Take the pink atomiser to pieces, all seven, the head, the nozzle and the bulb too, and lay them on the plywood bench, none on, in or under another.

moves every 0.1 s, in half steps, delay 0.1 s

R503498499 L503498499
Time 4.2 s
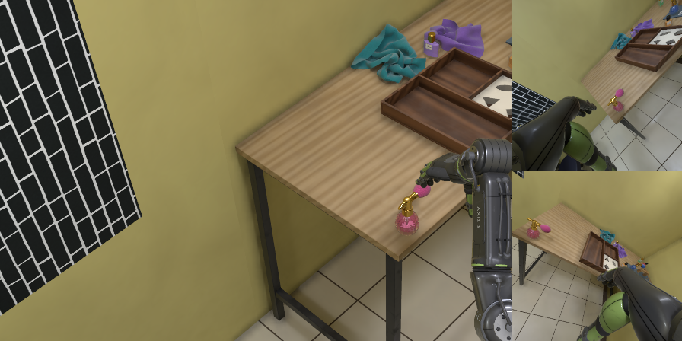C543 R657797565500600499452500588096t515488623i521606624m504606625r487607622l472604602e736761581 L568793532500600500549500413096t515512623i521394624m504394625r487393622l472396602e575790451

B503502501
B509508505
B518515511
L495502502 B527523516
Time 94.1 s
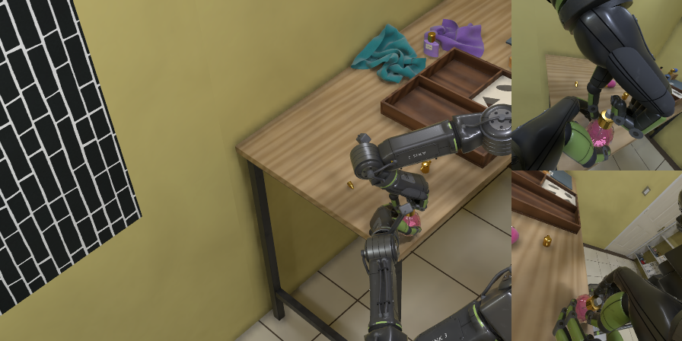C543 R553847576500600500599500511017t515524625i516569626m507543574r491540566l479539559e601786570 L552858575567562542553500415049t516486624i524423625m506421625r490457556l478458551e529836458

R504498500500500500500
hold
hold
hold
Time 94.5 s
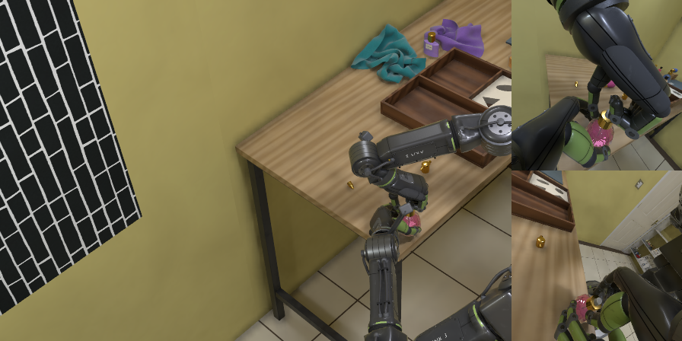C543 R553847576500600500600500507017t515524625i516569626m507543574r491540566l479539559e600784568 L552858575567562542553500415049t515486624i524423625m506420625r490457556l478458551e529836458

hold
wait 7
R506498500
hold
hold
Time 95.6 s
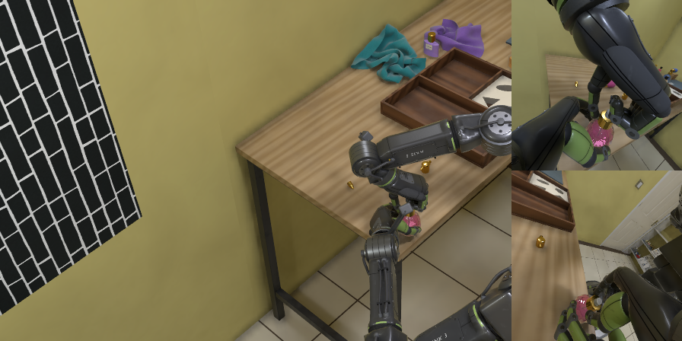C543 R554847576500600500600500507017t515524625i516569626m507543574r491540566l479539559e600784568 L552858575567562542553500415049t515486624i524423625m506420625r490457556l478458551e529836458

hold
R504496500
hold
R504494500
hold
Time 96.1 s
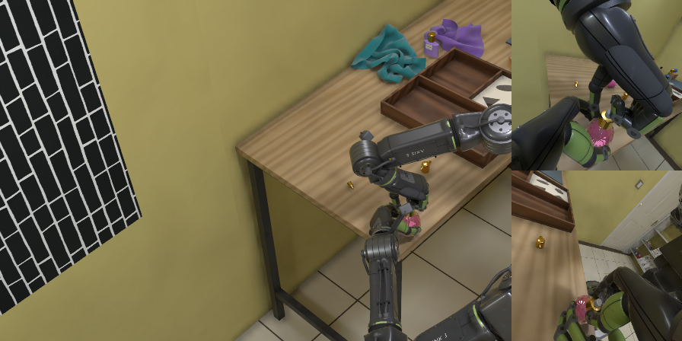C543 R554847576500600500600500507017t515524625i516569626m507543574r491540566l479539559e600784569 L552858575567562542553500415049t515486624i524423625m506420625r490457556l478458551e529836458

hold
hold
R504498500500508500500
R503498499500524500500
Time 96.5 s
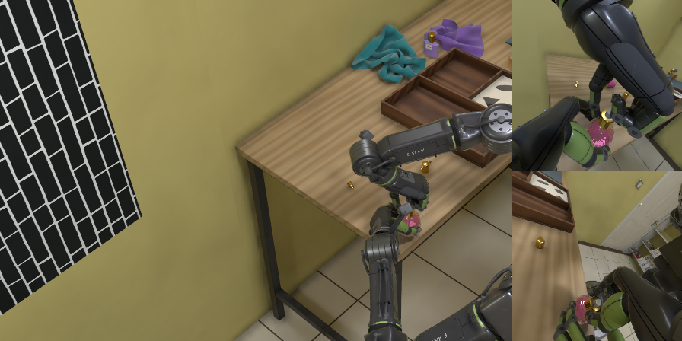C543 R554846576500600500600500506017t515524625i516569626m507543574r491540566l479539559e600784569 L552858575567562542553500415049t515486624i524423625m506420625r490457556l478458551e529836458

R503498499500536500500
R503500499500538500500
R504498500499540502500
R505498498501542503500
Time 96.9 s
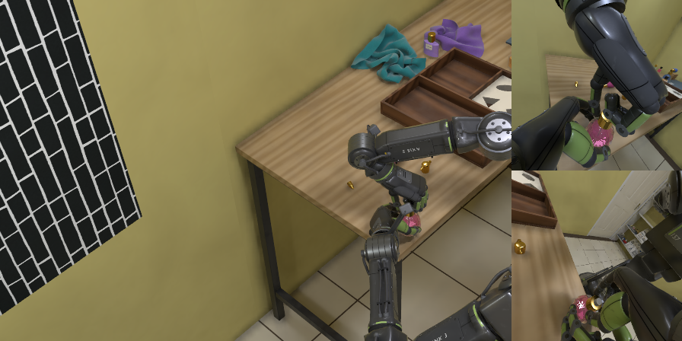C543 R553846576501600500598499480017t515524625i516569626m507543574r491540566l479539559e599786565 L552858575567562542553500415049t515486624i524423625m506420625r490457556l478458551e529836458

R504498500500540500500
R504498500500524500500
hold
hold
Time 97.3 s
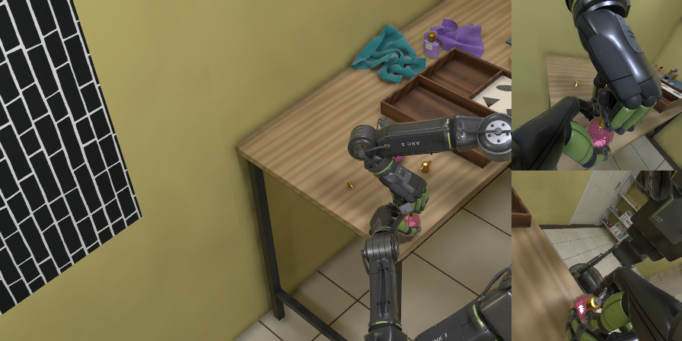C543 R553846576500600501591500458017t515524625i516569626m507543574r491540566l479539559e599787566 L552858575567562542553500415049t515486624i524423625m506420625r490457556l478458551e529836458

hold
R504496500
hold
hold
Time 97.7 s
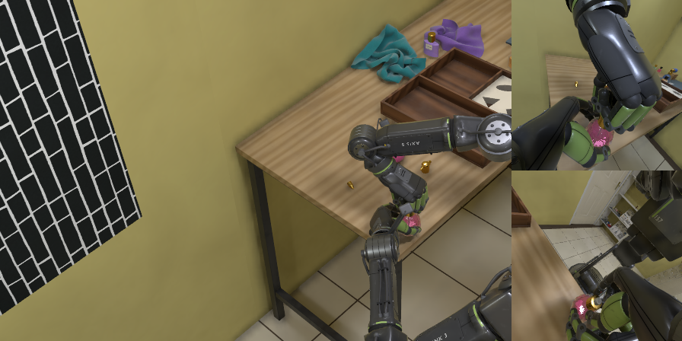C543 R553846576500600501591500458017t515524625i516569626m507543574r491540566l479539559e599787566 L552858575567562542553500415049t515486624i524423625m506420625r490457556l478458551e529836458

R505498498t500502500i499498500
Rt500506500i500494500
hold
Rt500506500
Rt500502499i500495499
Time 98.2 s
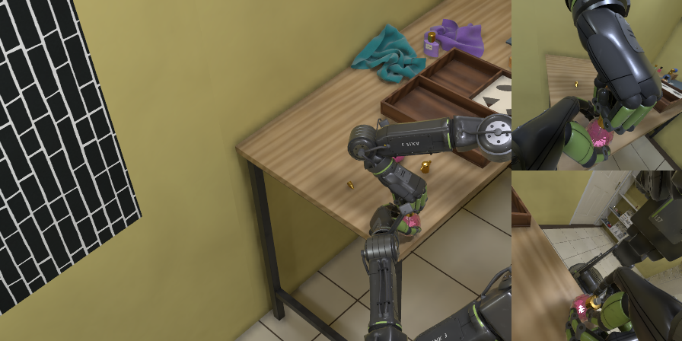C543 R553846576500600501591500458012t515528625i515566626m507543574r491540566l479539559e599787566 L552858575567562542553500415049t515486624i524423625m506420625r490457556l478458551e529836458

Rt500506498i501491497m500500498r499501498l500500499
Rt501510497i502487496m500500497r500500497l501500497
Rm500500497
Rm500500497r500500497
Rm500500497r500500497l500500498
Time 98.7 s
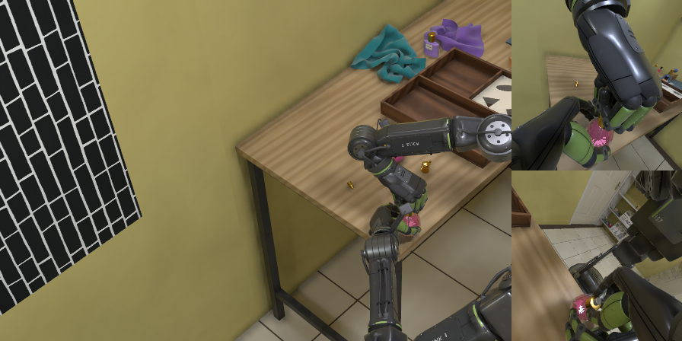C543 R553846576500600500591500458011t515528624i515565626m507543571r491540563l479539557e599788566 L552858575567562542553500415049t516486624i524423625m506420625r490457556l478458551e529836458

Rm500500497l500500498
Rm500500497r500500497l500500498
Rm500500497r500500497l501501498
hold
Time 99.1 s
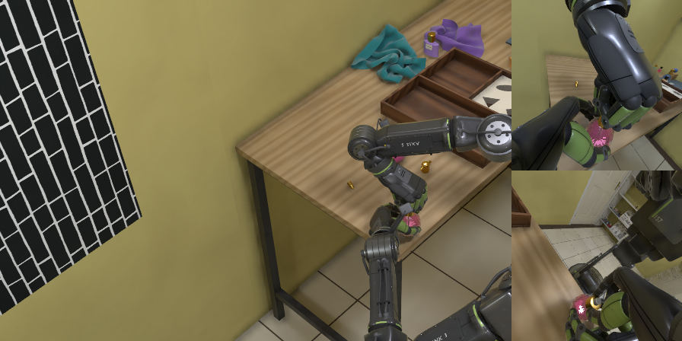C543 R553846576500600500591500458011t515528624i516565626m507544568r490540560l479539554e599788566 L552858575567562542553500415049t516486624i524423625m506420625r490457556l478458551e529836458

Rm500500497r500501497l500501498
hold
hold
R506498500500496500500m500501498r499501499l500501499
R507498498500486500500
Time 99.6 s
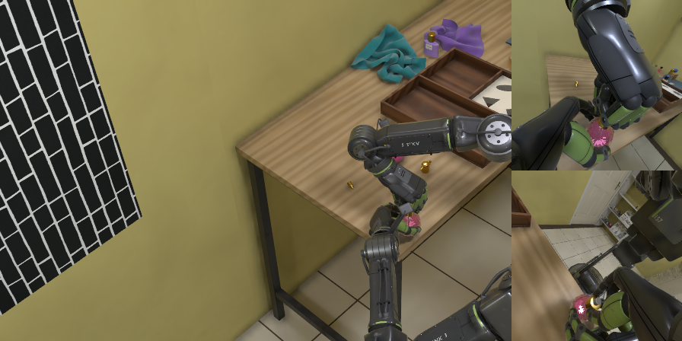C543 R553846576500600500591500458011t515528624i516565626m507544564r491541557l479540552e599788566 L552858575567562542553500415049t516486624i524423625m506420625r490457556l478458551e529836458

R507498498500474500500
R504498500500470500500r500502499l500501499
R504496500500470500500
R504498500500470500500 Lt502471494
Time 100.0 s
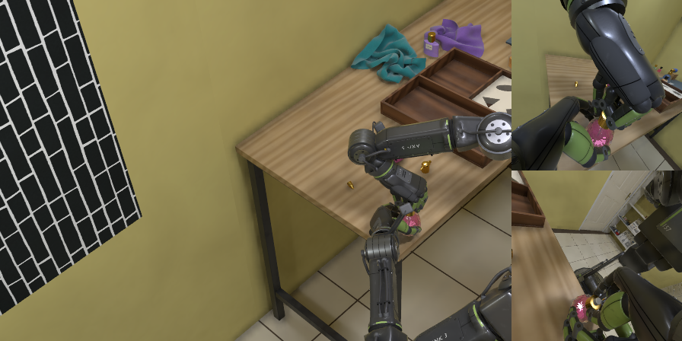C543 R553846576500600500596500473011t516528624i515565625m507545563r490542556l478542551e599786565 L552858575567562542553500415049t516486624i524423625m506420625r490457556l478458551e529836458

R504498500500470500500
R504496500500470500500
R504498500500470500500
R504498500500470500500
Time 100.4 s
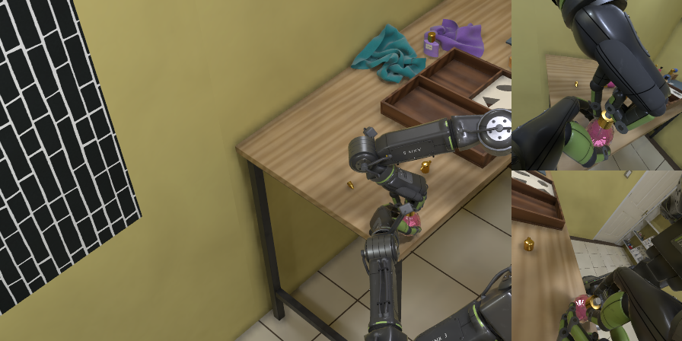C543 R553846576500600500600500496011t516528624i515564625m507545563r490543556l478542551e599783566 L552858575567562542553500415049t516486624i524423625m506420625r490457556l478458551e529836458

R504496500500470500500
R504498500500470500500
R504498500500470500500
R504496500500470500500
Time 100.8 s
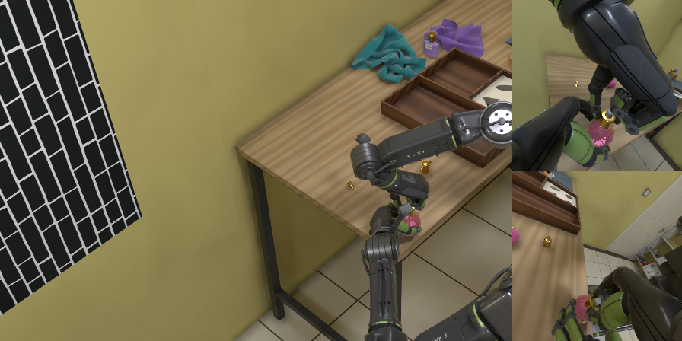C543 R553846576500600500598499519011t516528624i515564625m507545563r490543556l478542551e600779567 L552858575567562542553500415049t516486624i524423625m506420625r490457556l478458551e529836458

R504496500500470500500
R504498500500470500500
R503498499500470500500
R504498500500468500500
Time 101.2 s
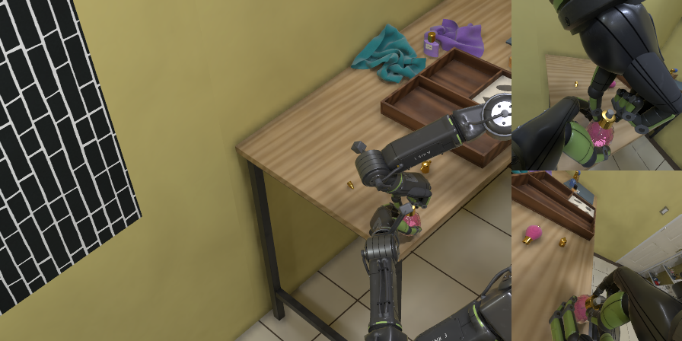C543 R554846576500600500591499541011t516528624i516564625m507545563r490543556l478542551e601774568 L552858575567562542553500415049t516486624i524423625m506421625r490457556l478458551e529836458

R504496501500472500500
R504496501500484500500
hold
hold
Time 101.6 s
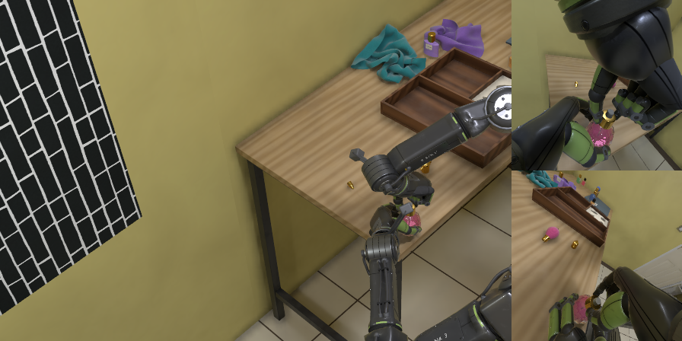C543 R554846576500600500582499558011t516528624i516564625m507545563r490543556l478542551e602771570 L552858575567562542553500415049t516486625i524423625m506421625r490457556l478458551e529836458

R503498499500496500500 Lt501472493i498512498
R503498499500476500500
R504496501500458500500
R504496501500452500500t499511497 Lt501471493i498513498
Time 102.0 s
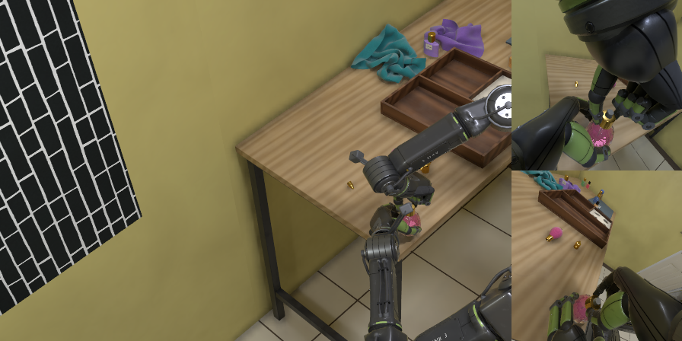C543 R553846576500600500577500564011t516528624i516564625m507545563r490543556l478542551e603770570 L552858575567562542553500415049t516486624i524423625m506420625r490457556l478458551e529836458

R504498500500450500500
R504498500500446500500
R503496499500442500500
R503496499500442500500
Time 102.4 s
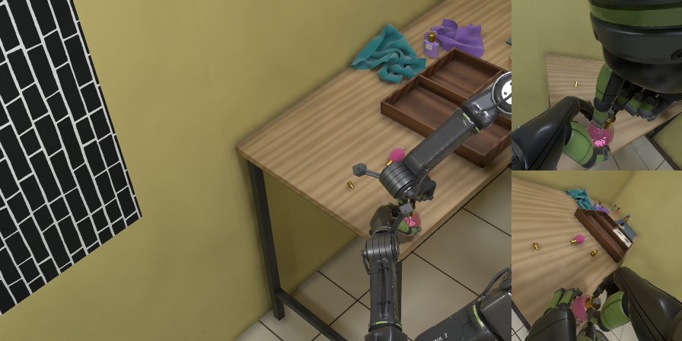C543 R553846576500600500547500588011t516528624i516564625m507545563r490543556l478542551e606763573 L552858575567562542553500415049t515486624i523422625m506420625r490457556l478458551e529836458

R502496501500442500500
R504496501500438500500
R504496501500432500500
R502496501501432503500
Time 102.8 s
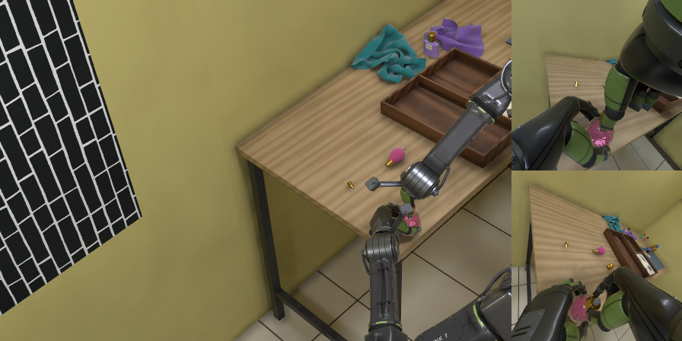C543 R553846576501600500503500600011t516528624i516564625m507545563r490543556l478542551e611757578 L552858575567562542553500415049t515486624i523422625m506420625r490457556l478458551e529836458

R502498501499430502500
R502496501500430500500
R502496501500430500500
R502496501499432502500
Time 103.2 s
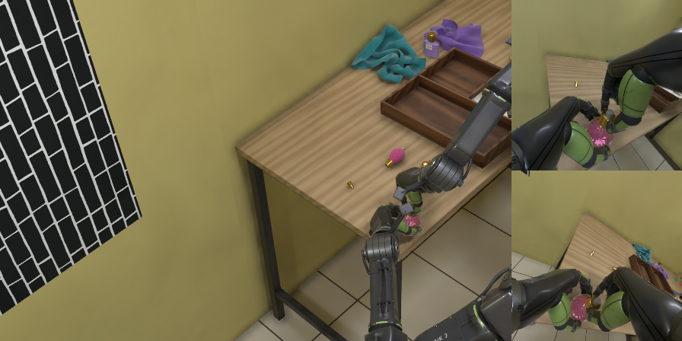C543 R553846576500600500452500587011t516528624i516564625m507545563r490543556l478542551e619753585 L552858575567562542553500415049t515486624i523422625m506420625r490457556l478458551e529836458

R502496501499436502500
R502496501500438500500
R502496501500442500500
R502496501499446502500
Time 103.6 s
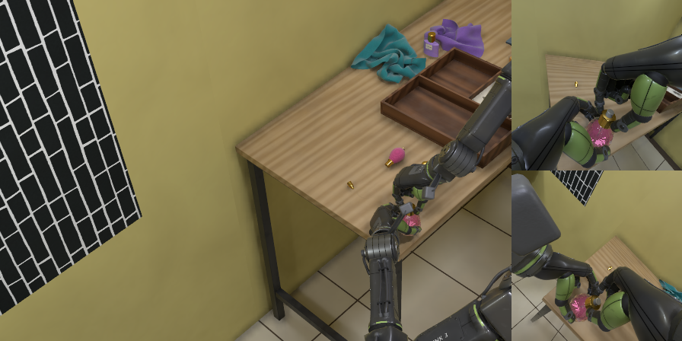C543 R553846576501600500416500554011t516528624i516564625m507545563r490543556l478542551e628752592 L552858575567562542553500415049t515486624i523422625m506420625r490457556l478458551e529836458

R502498501499450502500
R502498501500450500500
R502496501500460500500
R502496501499480502500
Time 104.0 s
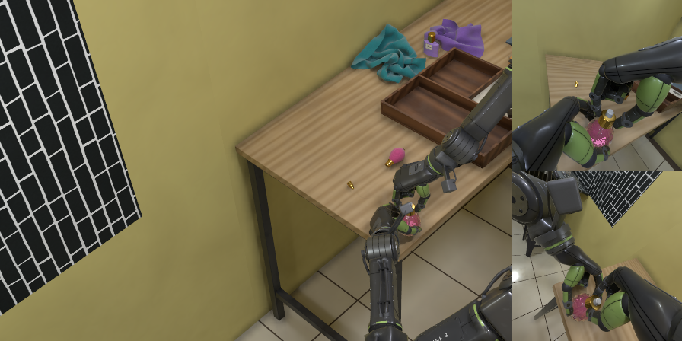C543 R553846576500600501401500517011t516528624i516564625m507545563r490543556l478542551e633752596 L552858575566562542553500415049t515486624i523422625m506420625r490457556l478458551e529836458

hold
hold
R503498499500500500500
hold
R503496499e503502503
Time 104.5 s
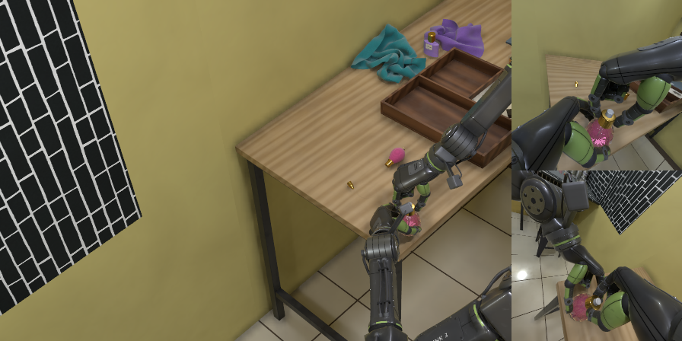C543 R553846576500600501400499507011t516528624i516564625m507545563r490543556l478542551e634751596 L552858575567562542553500415049t515486624i523422625m506420625r490457556l478458551e529836458

Re504506506
hold
R504494500e506506507
Re505510508
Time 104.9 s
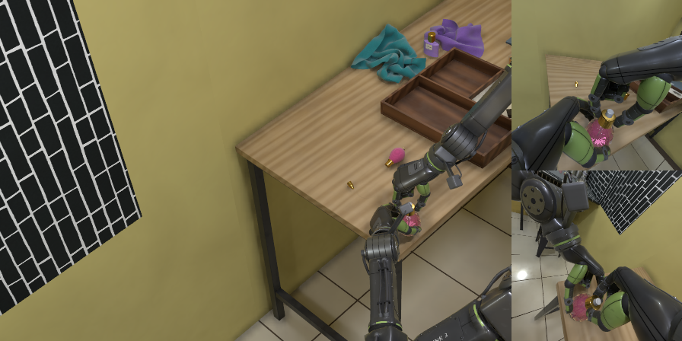C543 R553846576500600501400500508011t516528624i516564625m507545563r490543556l478542551e635752596 L552858575567562542553500415049t516486624i523422625m506420625r490457556l478458551e529836458

R503498499e497498497 Lt500471493i499513498
hold
hold
hold
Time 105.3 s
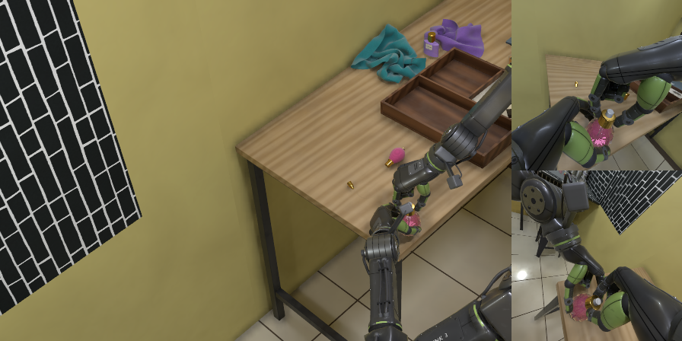C543 R553846576500600501400499508011t515528624i516564625m507545563r490543556l478542551e635753597 L552858575567562542553500415049t515486624i524422625m506420625r490457556l478458551e529836458

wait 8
R502498501
hold
hold
R504498500
hold
hold
Rt500508498i501492498
Rt500503499i500497499
Rt500499500i500501500
Rt500497500i500503500
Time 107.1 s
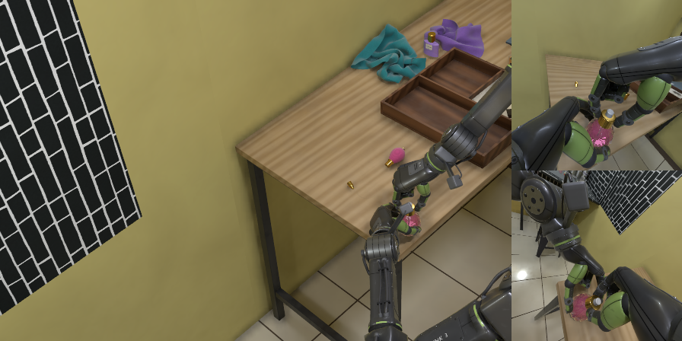C543 R553846576500600501400499508012t516528624i515565625m507545563r490543556l478542551e635753597 L552858575567562542553500415049t515486624i524422625m506420625r490457556l478458551e529836458

Rt500496500i500503500
hold
Rt500499500
Ri500501500m500499504r500499502l500499501
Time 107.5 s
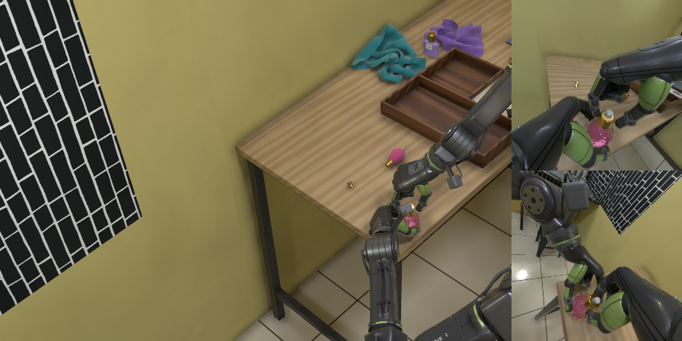C543 R553846576500600501400500508018t516524624i515568626m507545563r490543556l478542551e635753597 L552858575567562542553500415049t514486624i524423625m506420625r490457556l478458551e529836458

Rm500499506r500498506l501498505
Rm499500507r500499504l500498504
Rm499500506r500497504l501498504
Rm500500505r500498504l500499504
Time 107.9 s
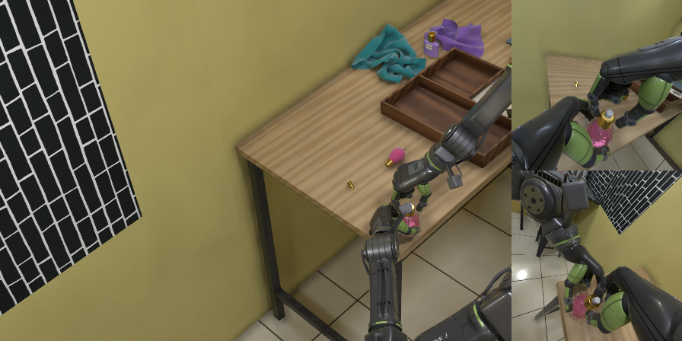C543 R553846576500600501400500508017t516524624i515569626m506544569r490541560l478540555e635753597 L552858575567562542553500415049t514486624i524423625m506420625r490457556l478458551e529836458

Rl501499504
R503498499500504500500m500500502l500500503
R503498499500518500500m500500502r500500502
R503498499500534500500t499500500r500501501l500500501
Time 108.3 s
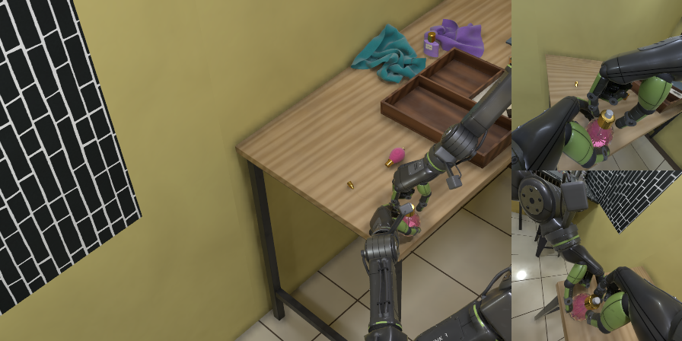C543 R553846576500600501401500510017t516524624i515569626m506543573r490539564l479539559e635753597 L552858575567562542553500415049t514486624i524423625m506420625r490457556l478458551e529836458

R502498501500542500500r500501501
R502498501502544501500r500501501
R503498499502548501500
R503498499500554500500
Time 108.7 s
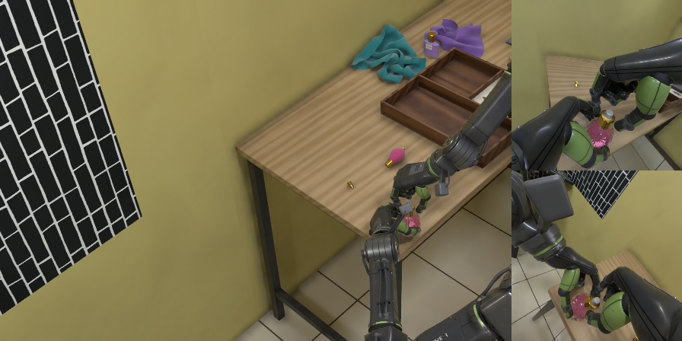C543 R553846576500600501409499541017t515524624i515569626m507543574r490540566l478539560e633755597 L552858575567562542553500415049t514486624i524423625m506420625r490457556l478458551e529836458

R503498499500556500500
R503498499500558500500
R503498499500560500500
R504498500500560500500
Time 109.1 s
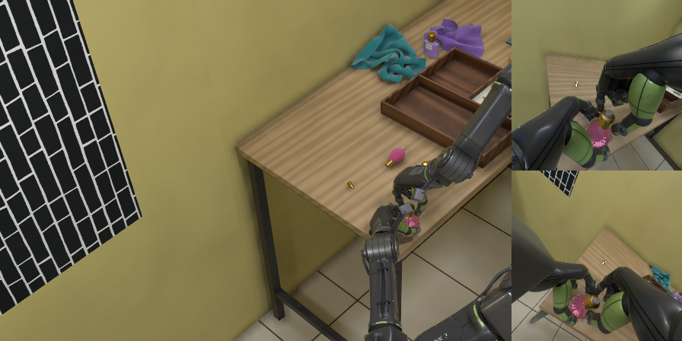C543 R553846576500600500435500576017t515524624i515569626m507543574r490540566l479539560e625756592 L552858575567562542553500415049t514486624i524423625m506420625r490457556l478458551e529836458

R504498500502560501500
R503498499502560501500
R502498501500560500500 Lt503472494
R502498501500560500500
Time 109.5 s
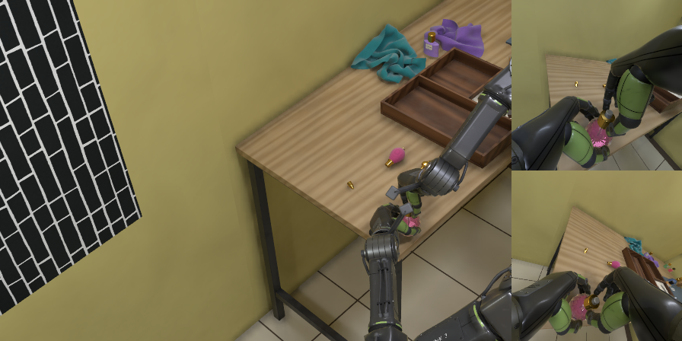C543 R553846576500600501476499597017t515524624i515569626m507543574r490540566l479539560e617759586 L552858575567562542553500415049t514485624i524423625m506420625r490457556l478458551e529836458

R502498501500560500500
R502500501500560500500
R502498501500560500500
R503498499500558500500
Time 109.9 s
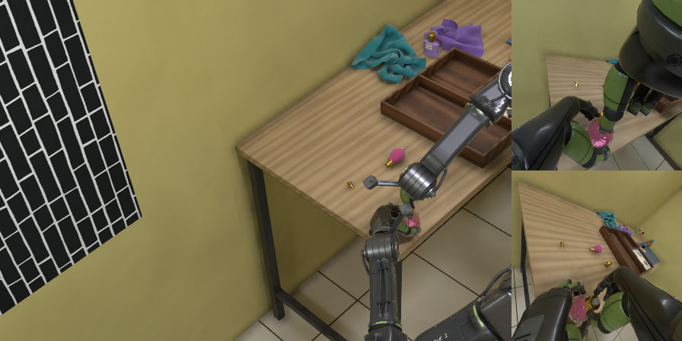C543 R553846576500600501522499598017t515524624i515569626m507543574r490540566l479539560e610764580 L552858575567562542553500415049t515486624i524423625m506420625r490457556l478458551e529836458

R503498499500554500500
R504498500500552500500
R504498501500552500500
R502498501500550500500
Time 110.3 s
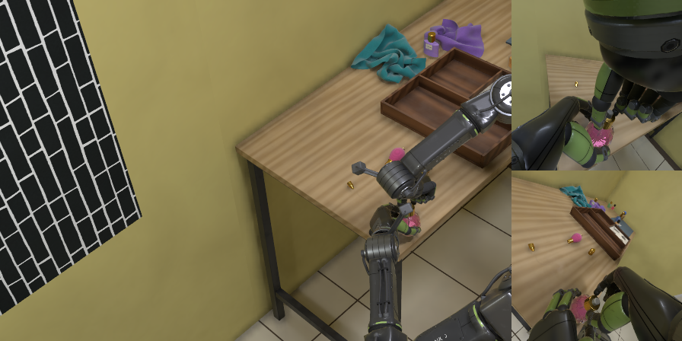C543 R554846576500600500560499580017t515524624i515569626m507543574r490540566l479539560e606769575 L552858575567562542553500415049t515486624i524423625m506420625r490457556l478458551e529836458

R502498501500550500500
R504498501500550500500
R504498500500548500500
R504498501500548500500
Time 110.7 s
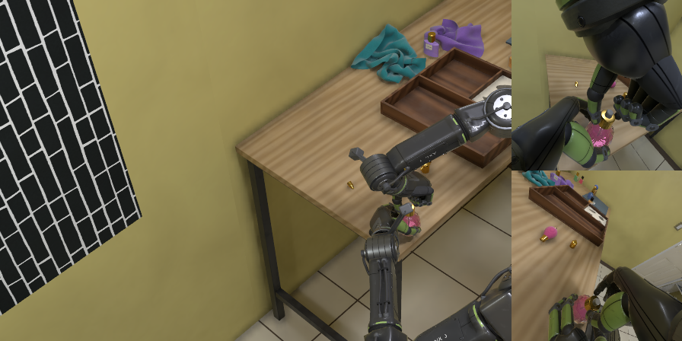C543 R553846576501600500586499551017t515524624i515569626m507543574r490540566l479539560e603776572 L552858575567562542553500415049t515486624i524422625m506420625r490457556l478458551e529836458

R502498501500548500500
R503500499500548500500
R504498500502546501500
R504498500500544500500
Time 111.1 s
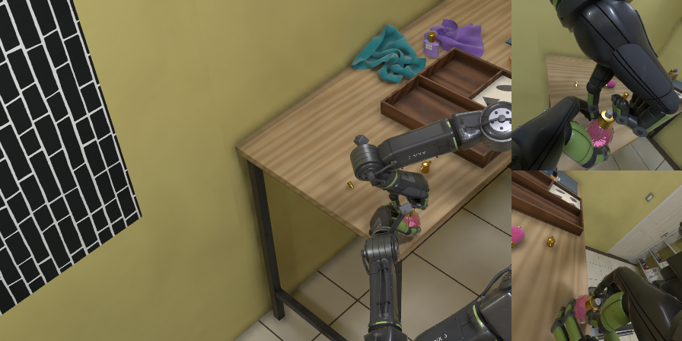C543 R553846576501600500599499517017t515524624i515569626m507543574r490540566l479539560e600782568 L552858575567562542553500415049t515486624i524423625m506420625r490457556l478458551e529836458

R504498500499542502500
R504498500501526503500
R504498500500508500500
hold
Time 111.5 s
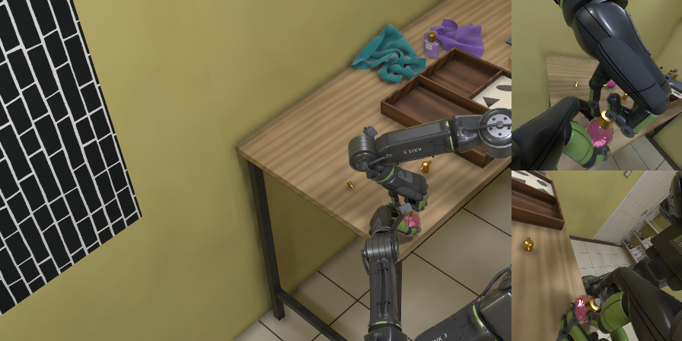C543 R553846576501600500600499492017t515524624i515569626m507543574r490540566l479539560e599785567 L552858575567562542553500415049t515486624i524423625m506420625r490457556l478458551e529836458

hold
hold
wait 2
Rt500505500i499495500
hold
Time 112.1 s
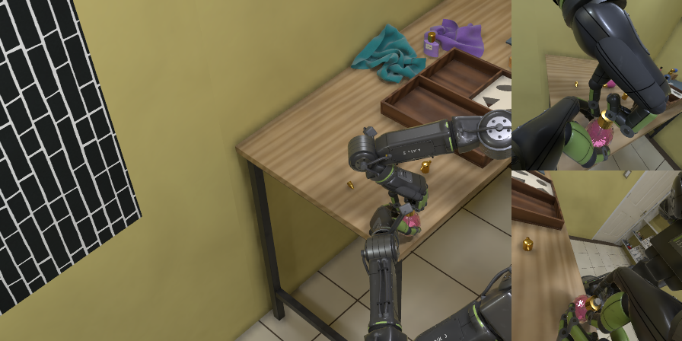C543 R553846576501600500600499493017t515524624i515569626m507543574r490540566l479539560e599785566 L552858575567562542553500415049t515486624i524423625m506420625r490457556l478458551e529836458

Rt500505500i500494500
Rt500499500i501494500
Rt501504499i501495499m500500499
Rt501509498i501491497m500500497r500500498l500501498
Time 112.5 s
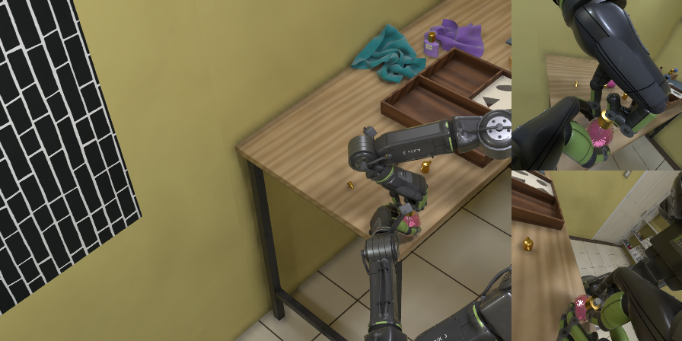C543 R553846576501600500600499493013t515527625i515565626m507543574r490540566l479539560e599785566 L552858575567562542553500415049t515486624i524422625m506420625r490457556l478458551e529836458

Rt501512497i501490496r500500497l501500497
Rm500500497l501501497
Rt501511497i502489497m500500497r500500497l501501497
Rm500500497r500500497
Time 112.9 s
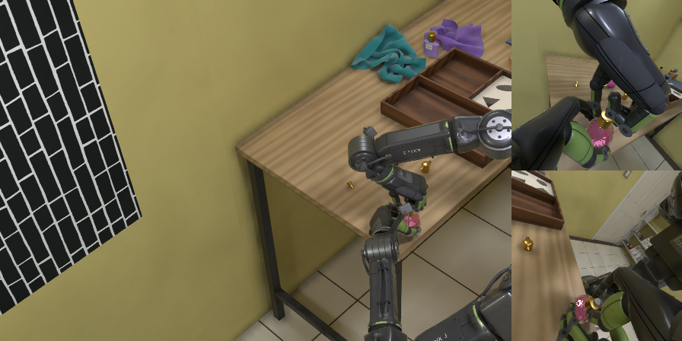C543 R553846576501600500600499493011t515528624i515564625m507543571r490540563l479540557e599785566 L552858575567562542553500415049t515486624i524422625m506420625r490457556l478458551e529836458

Rm500500497l500500498
Rm500500497r500500497l500500498
hold
Rm500500497r500501497l500501498
hold
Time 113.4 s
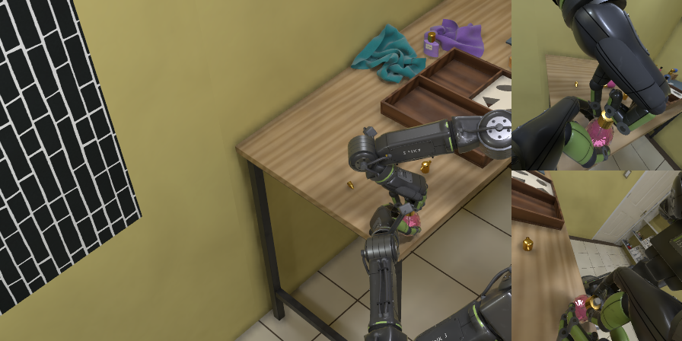C543 R553846576501600500600499493011t515528624i515564625m507544567r490540559l479540553e599785566 L552858575567562542553500415049t515486624i524422625m506420625r490457556l478458551e529836458

Rm500500497l500501498
Rm500501498r499501498
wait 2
R504498500502492501500
R504498500502472501500m500501499r500502499
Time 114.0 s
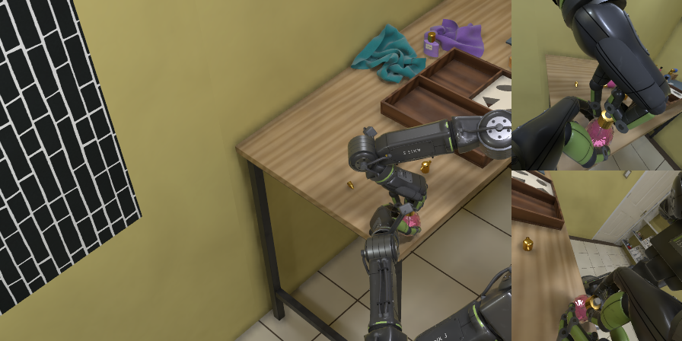C543 R553846576501600500600499493011t515528624i515564625m507545563r490542556l478542551e599785566 L552858575567562542553500415049t515486624i524422625m506420625r490457556l478458551e529836458

R504496500500456500500
R504496500500450500500
R504498500500450500500
R504498500500452500500
